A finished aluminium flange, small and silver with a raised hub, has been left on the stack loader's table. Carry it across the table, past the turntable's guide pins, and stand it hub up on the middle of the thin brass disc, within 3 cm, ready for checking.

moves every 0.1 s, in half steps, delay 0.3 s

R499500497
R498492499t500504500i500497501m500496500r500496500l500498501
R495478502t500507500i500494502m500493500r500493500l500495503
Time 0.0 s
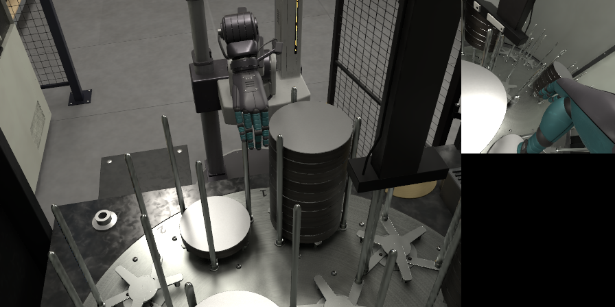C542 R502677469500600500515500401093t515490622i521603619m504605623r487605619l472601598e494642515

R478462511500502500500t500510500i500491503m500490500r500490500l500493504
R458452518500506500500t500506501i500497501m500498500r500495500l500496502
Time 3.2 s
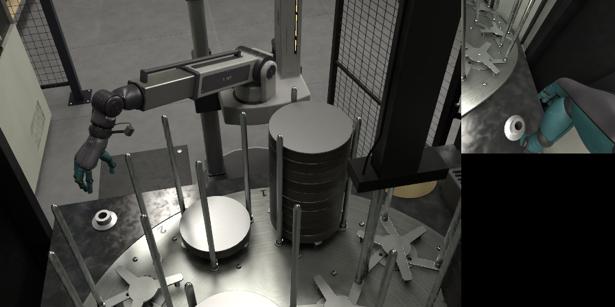C542 R383745498501600500441500420078t515501622i521593622m504594623r488595620l472594602e413700541

R483574495499506502500
R493552497
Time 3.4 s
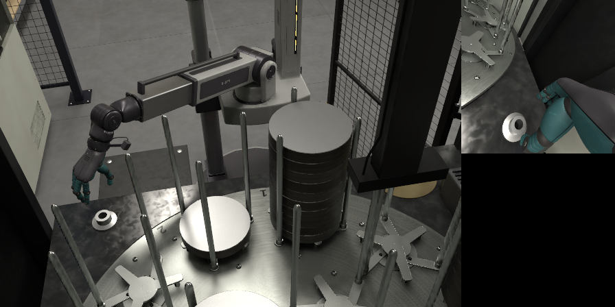C542 R379757497501600500437500422078t515501622i521593622m504594623r488595620l472594602e410710540

R499532497
hold
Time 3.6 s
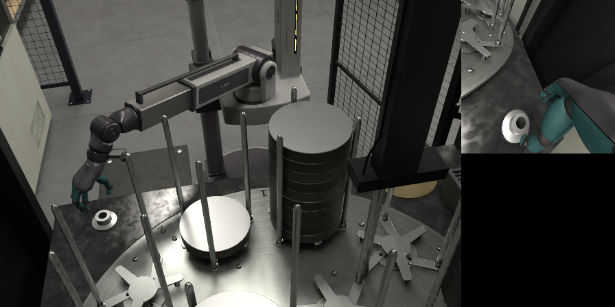C542 R376766497501600500435500424078t515501622i521593622m504594623r488595620l472594602e408718539

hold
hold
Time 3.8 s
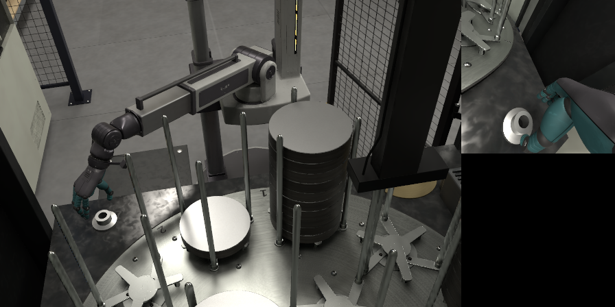C542 R375771497500600499435500424078t515501622i521593622m504594623r488595620l472594602e407723539

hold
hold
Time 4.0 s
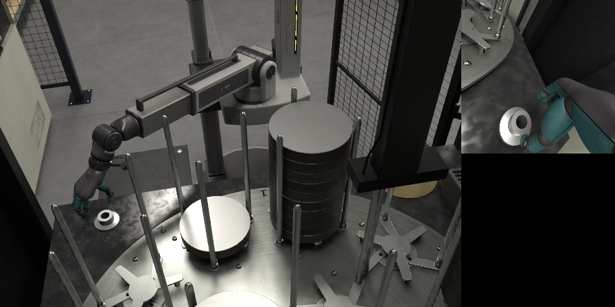C542 R375772497500600499435500424078t515501622i521593622m504594623r488595620l472594602e407725539

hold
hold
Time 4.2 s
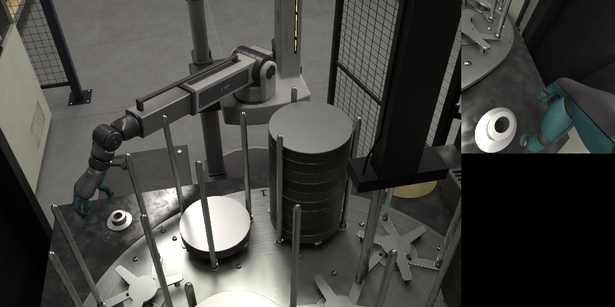C542 R375772497500600499435500424078t515501622i521593622m504594623r488595620l472594602e407725539

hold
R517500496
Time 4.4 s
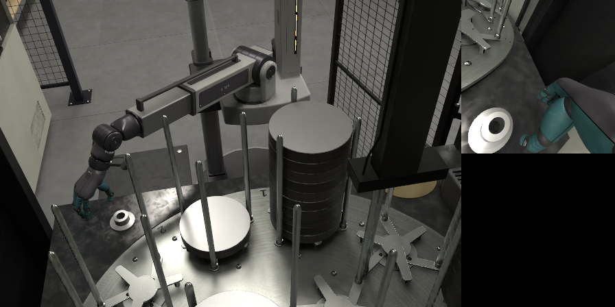C542 R375772497500600499435500424078t515501622i521593622m504594623r488595620l472594602e407725539

R534500496
R550500499
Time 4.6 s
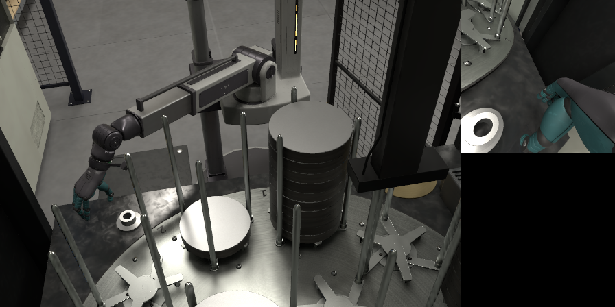C542 R375772497500600499435500424078t515501622i521593622m504594623r488595620l472594602e407725539

R559504498
R557520497
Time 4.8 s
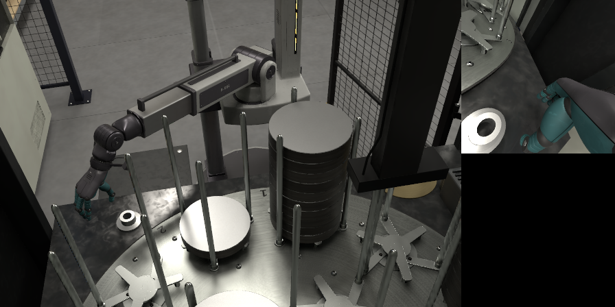C542 R377772496500600499435499424078t515501622i521593622m504594623r488595620l472594602e408725539

R545536496
R527542496
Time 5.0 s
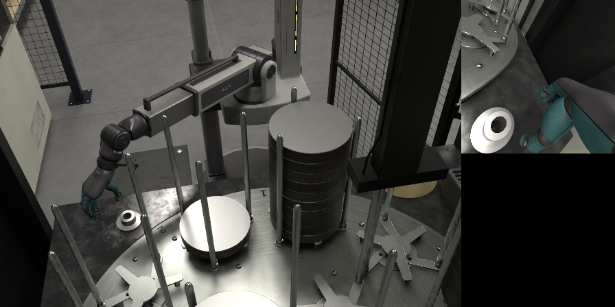C542 R383772496500600499435499424078t515501622i521593622m504594623r488595620l472594602e413725539

R510542497
R500534500
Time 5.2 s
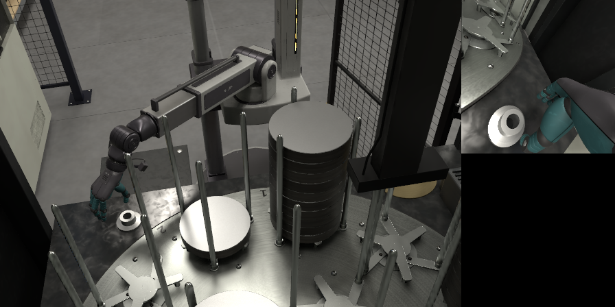C542 R389774496500600499435499424078t515501622i521593622m504594623r488595620l472594602e419726540

R500522500
R501512498
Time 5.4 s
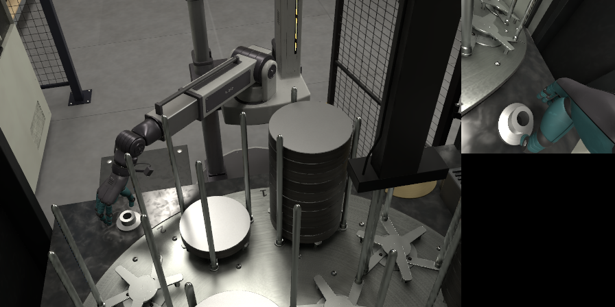C542 R391779496500600499435499424078t515501622i521593622m504594623r488595620l472594602e422730540

hold
hold
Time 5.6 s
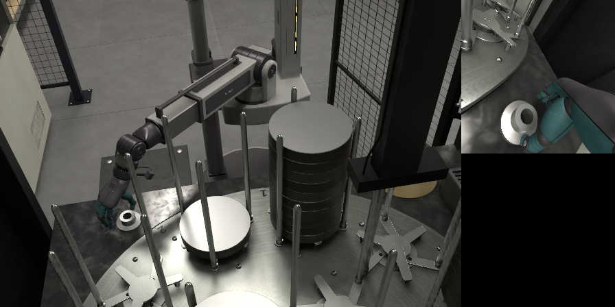C542 R391782496500600499435499424078t515501622i521593622m504594623r488595620l472594602e422734540

hold
R500482500
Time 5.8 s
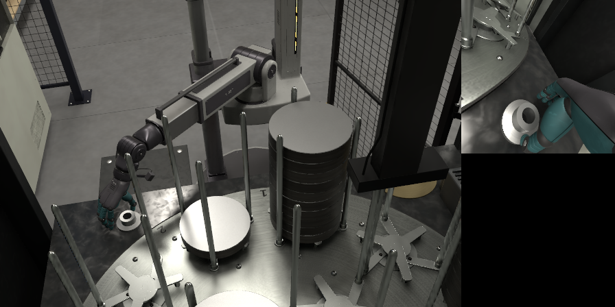C542 R391784496500600499435500424078t515501622i521593622m504594623r488595620l472594602e422735540

R502462501
R506444500
R516438498
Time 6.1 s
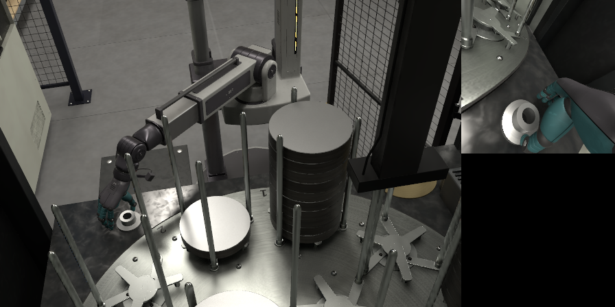C542 R391784496500600499435500424078t515501622i521593622m504594623r488595620l472594602e422735540

R529464497
R536494495
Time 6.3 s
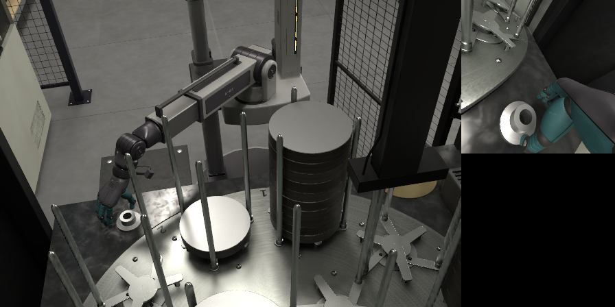C542 R391780496500600499435500424078t515501622i521593622m504594623r488595620l472594602e422732540

R526504495
hold
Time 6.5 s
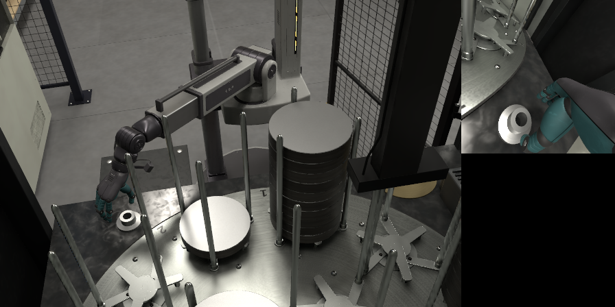C542 R392773496500600499435499424078t515501622i521593622m504594623r488595620l472594602e423726540

hold
hold
